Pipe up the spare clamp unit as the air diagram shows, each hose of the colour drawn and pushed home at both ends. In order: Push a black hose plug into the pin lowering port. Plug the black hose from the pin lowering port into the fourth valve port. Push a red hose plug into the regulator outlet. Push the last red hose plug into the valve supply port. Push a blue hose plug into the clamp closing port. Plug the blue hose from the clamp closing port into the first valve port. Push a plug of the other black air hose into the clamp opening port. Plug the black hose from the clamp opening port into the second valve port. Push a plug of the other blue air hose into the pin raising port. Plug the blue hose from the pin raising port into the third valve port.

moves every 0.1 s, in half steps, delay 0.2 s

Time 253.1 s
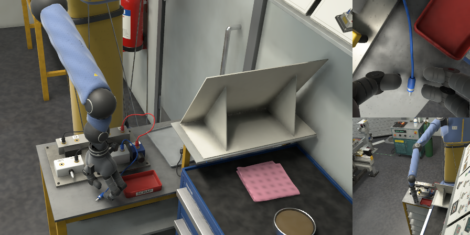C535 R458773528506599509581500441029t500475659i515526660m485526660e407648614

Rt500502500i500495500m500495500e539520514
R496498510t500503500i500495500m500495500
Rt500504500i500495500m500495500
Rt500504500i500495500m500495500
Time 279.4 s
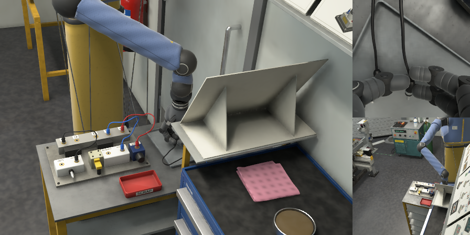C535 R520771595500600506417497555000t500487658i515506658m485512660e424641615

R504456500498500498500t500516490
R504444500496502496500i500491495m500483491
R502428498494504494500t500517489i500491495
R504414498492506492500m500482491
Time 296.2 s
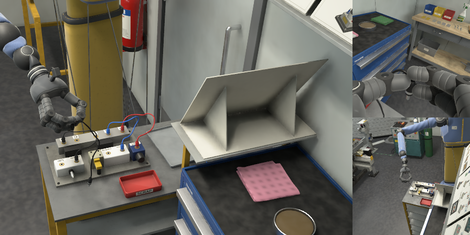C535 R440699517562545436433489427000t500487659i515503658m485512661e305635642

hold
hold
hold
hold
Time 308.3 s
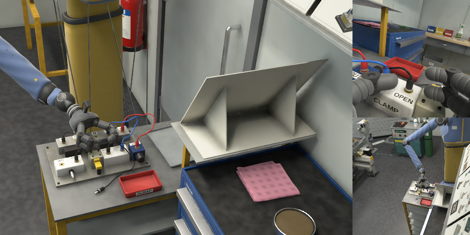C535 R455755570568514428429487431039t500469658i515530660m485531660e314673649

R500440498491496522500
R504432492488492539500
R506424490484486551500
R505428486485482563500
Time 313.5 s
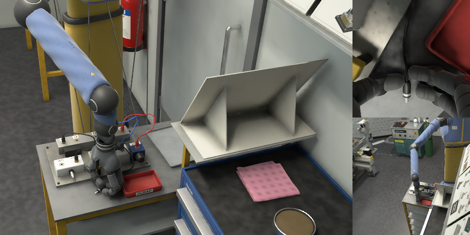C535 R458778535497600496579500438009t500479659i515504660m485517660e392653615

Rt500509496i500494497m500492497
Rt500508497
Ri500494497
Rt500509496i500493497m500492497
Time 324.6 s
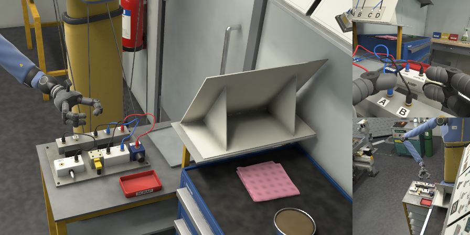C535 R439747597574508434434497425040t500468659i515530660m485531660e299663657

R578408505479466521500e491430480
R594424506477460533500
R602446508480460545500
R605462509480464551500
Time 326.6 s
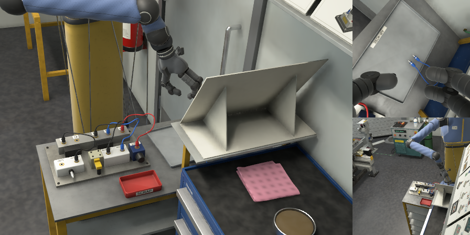C535 R526722603539592504579468447040t500468659i515530660m485531660e386639612

R564556507483470533500e671482525
R562578507481474531500e666502537
R556596504483480523500e648504540
R546608500487486515500e616516539
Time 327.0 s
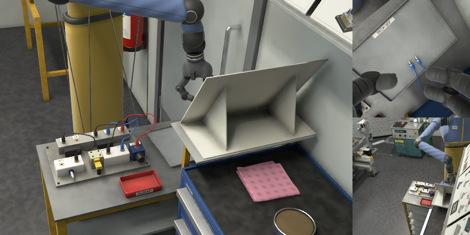C535 R540730603515599501594486469040t500468659i515530660m485531660e421629613

R532614495492494508500e584544536
R526604489496498502500e555560532
R517588487e539558526
R514570489e531548523
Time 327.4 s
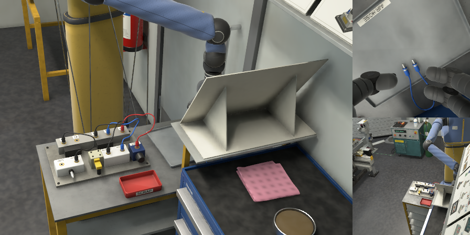C535 R549751602502600494598497480040t500468659i515530660m485531660e445632621

R508548492
R506530496
R502514500
hold
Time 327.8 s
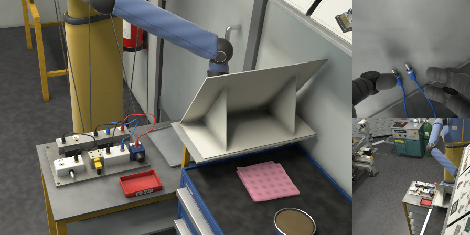C535 R552766598502600494598497481040t500468659i515530660m485531660e452641625

hold
hold
hold
hold
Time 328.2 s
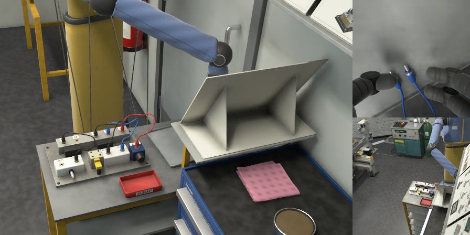C535 R553768598502600493598496481040t500468659i515530660m485531660e452642625

R500498504
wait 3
R498508502500502500500t500507500i500495500m500495500
R498520502
R498526502i500495500m500495500
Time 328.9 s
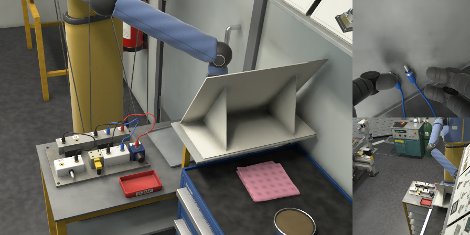C535 R553768598502600493598496481039t500468659i515530660m485531660e452642625

R498524502i500495500m500495500
R498522504t500501500i500496500m500495500
R500518504t500502500i500497500
Rt500499499m500499499
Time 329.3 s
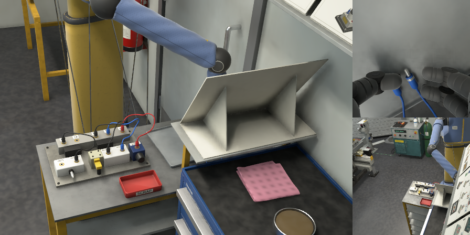C535 R552774598502600494598497480026t500475659i515524660m485524660e453646626

R500502502t500503498i500496498m500496498
Rt500506497i500493497m500493497
R500500502500502500500t500507497i500493497
Rt500509497i500492497m500492497
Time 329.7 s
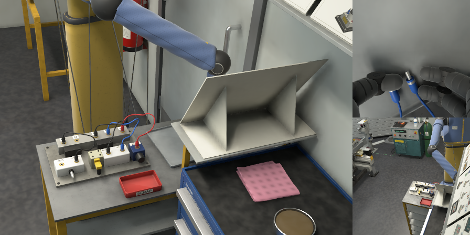C535 R552776598502600493598497480020t500477657i515520659m485520659e453647627

Ri500494499m500494499
Rt500501501i500498500m500498500
Ri500500502
Rt500500501i500500501m500498500
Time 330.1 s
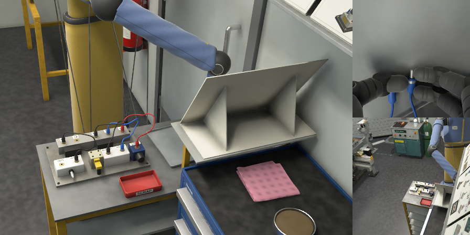C535 R552776598502600494598497479005t500485655i515512657m485515658e453648627

Rt500503500i500498500m500496500
Ri500497500
Rt500504499m500495499
Rt500505498i500497499m500494498
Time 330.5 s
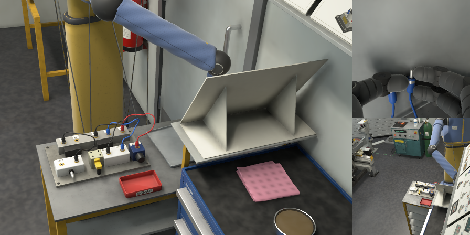C535 R552776598502600494598497479005t500485656i515511658m485514658e453648627

Rt500506497i500496498m500493497
Rt500507496i500495498m500492496
R500494508t500509496m500491496
R501482516
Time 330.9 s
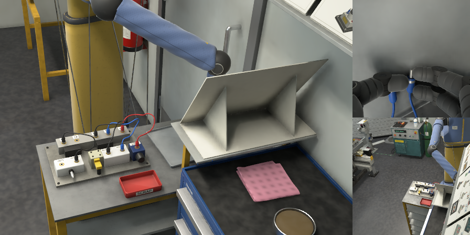C535 R552776598502600493598497479004t500485657i515511658m485513659e453648627

R503478532t500511495i500493497m500490496
R506484548i500492497m500489495
R507494558t500511494
R507496562e512504505
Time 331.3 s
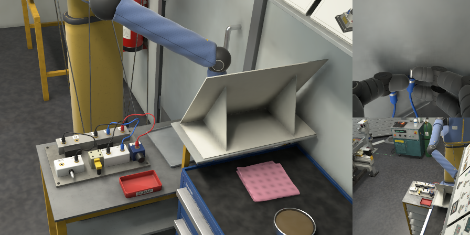C535 R553774602502600494598496479004t500485658i515510659m485514660e452646626

R507498562e510502506
R507496560
R506500550
R506506536
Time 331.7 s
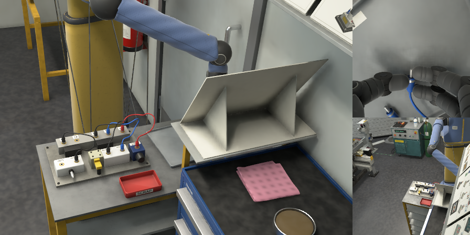C535 R554774614502600493598496479003t500485658i515510659m485513660e452646627

R503510520t500506496i500496498m500494497
Rt500500499i500499500m500499500
Rt500498500i500502500m500502500
Rt500497500i500503500m500503500
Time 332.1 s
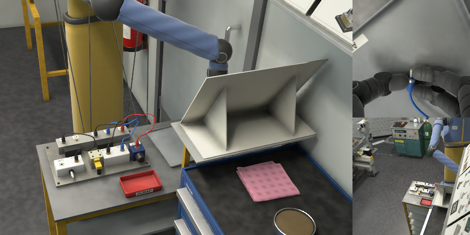C535 R555775620502600493598497479003t500485658i515510660m485513660e453648627

Rt500496500i500505500m500505500
Rt500492500i500510500m500508500
R500498504t500488500i500515500m500512500
hold
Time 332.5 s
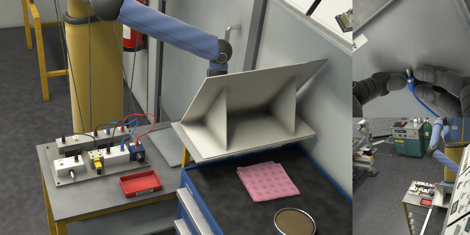C535 R555775620502600493598497479011t500482658i515514660m485517660e453648627

Rt500494501m500506500
hold
hold
Rt500501500
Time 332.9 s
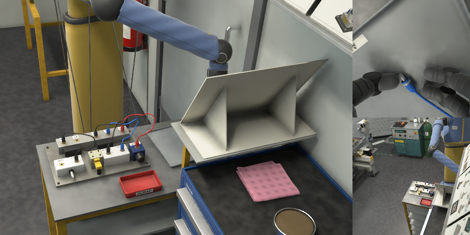C535 R555775620502600494598497479034t500471659i515527660m485527660e453648627

hold
hold
R500492502
R500486502
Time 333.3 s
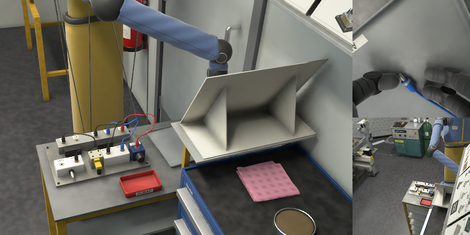C535 R555775620502600494598497479033t500471659i515527660m485528660e453648627

R500476502
R500466504
R500468502
R500482502
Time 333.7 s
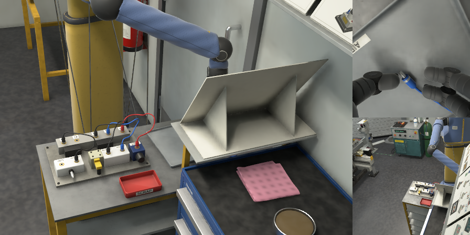C535 R555773620502600493598497479033t500471659i515527660m485528660e453647627

hold
hold
hold
hold
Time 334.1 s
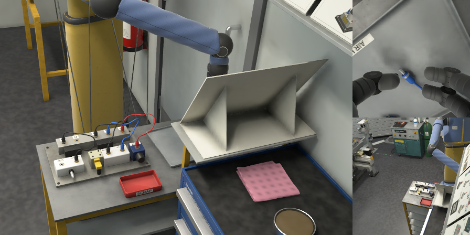C535 R555769620502600493598497479033t500471659i515527660m485528660e452645626

R500486504500490500500t500497500i500503501m500503500
R500474504498478502500
R500464502498462502500t500497500e506464496
R500464504498448504500i500501500
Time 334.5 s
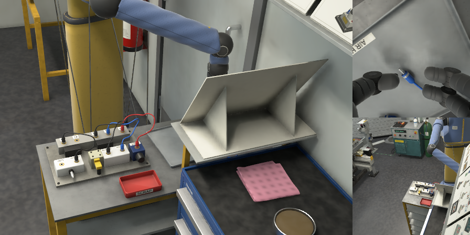C535 R555768620502600494599497484036t500470659i515529660m485529660e452645626

R500466502498436504500
R500474502498428504500
R498478502500424504500
R498480504498424506500e516460503
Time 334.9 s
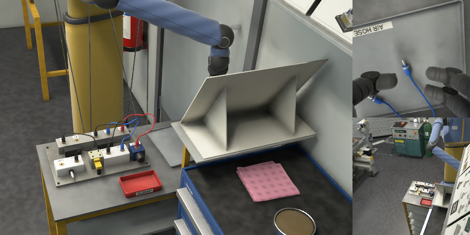C535 R555761620502600493597499524039t500468659i515530660m485530660e453636625

R500480504498426506500e516460505
R502478504498424504500e514460503
R500480504498424504500e514466503
R500478502498424504500e516462505
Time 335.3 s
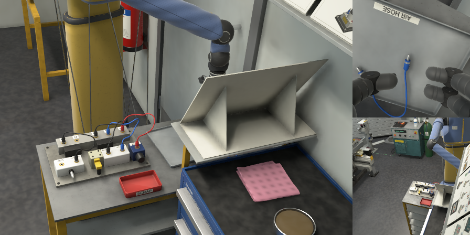C535 R555758620502600493569503572039t500468659i515530660m485530660e455627624

R500478502498426506500
R500480504500426506500
R498482504500424506500
R500478500500424504500e516460509
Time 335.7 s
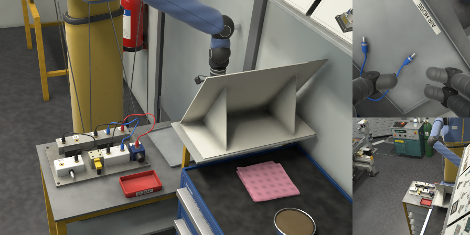C535 R555754620502600493527506596039t500468659i515530660m485530660e457618625

R500480502500424504500
R502478502502426504500
R500480500502426504500
R500480498502424504500e508492506
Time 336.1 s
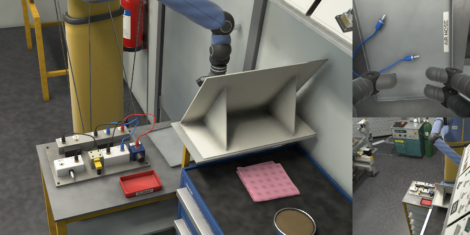C535 R555750620502600495465505593039t500468659i515530660m485530660e460609627

R500482496502424504500e502502502
R500484494502426504500e504510502
R502486490502426504500e510500506
R502494490504424502500e508508504
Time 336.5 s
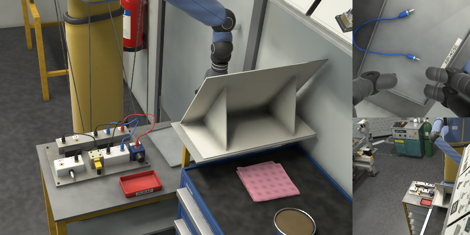C535 R555747619501600497421502561039t500468659i515530660m485530660e461605628

R504502490504424502500e512514505
R502508492504424502500e510524504
R502510494504424500500e512518505
R500516492504426500500e512528505
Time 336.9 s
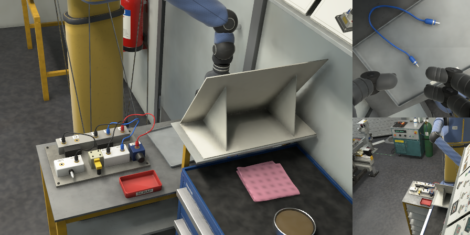C535 R555746617499600500401499517039t500468659i515530660m485530660e462605628

R500522494504428500500e512536505
R500532496506432500500e516548509
R498552502508446502500e525556513
R500564502506462500500e522566511
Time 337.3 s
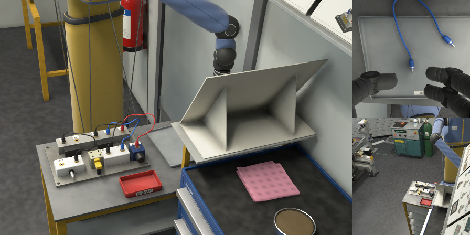C535 R556751615498600503410499457039t500468659i515530660m485530660e463609629

R500572504502480500500e513580511
R500566500
R500546498
R502526498
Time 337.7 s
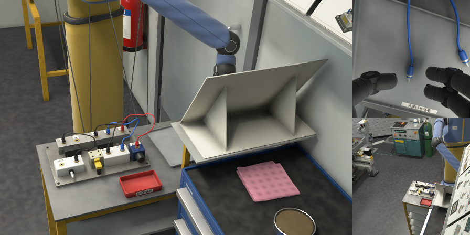C535 R555765614496600506423501436039t500468659i515530660m485530660e466621630

hold
R500500502500500500500
hold
hold
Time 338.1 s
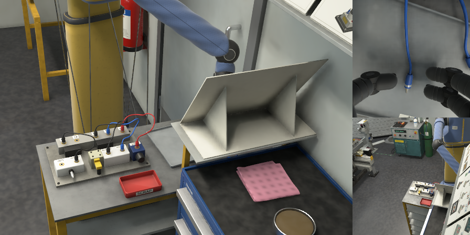C535 R556771614496600506423501436039t500468659i515530660m485530660e468628632

R504510504t500505500i500495500m500495500
R506520506498502498500t500506500
R504526508i500495500m500495500
R500522506t500503500i500495500m500495500
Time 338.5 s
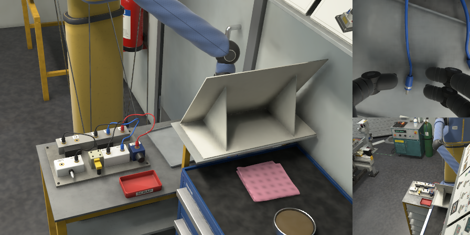C535 R556772614496600506423501436035t500470659i515528660m485528660e468628632

R500514506t500502500i500496500m500496500
Rt500502500m500497500
Rt500499499i500500501
Rt500502498i500497499m500497498
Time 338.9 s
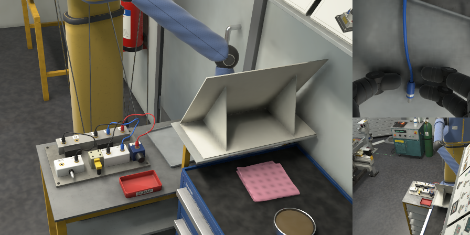C535 R557776614497600505422501437025t500475659i515523660m485523660e469632633

Rt500506497i500494498m500494497
Rt500510495i500491496m500491496
Rt500510496i500491497m500491497
Rt500508497i500493498m500493498
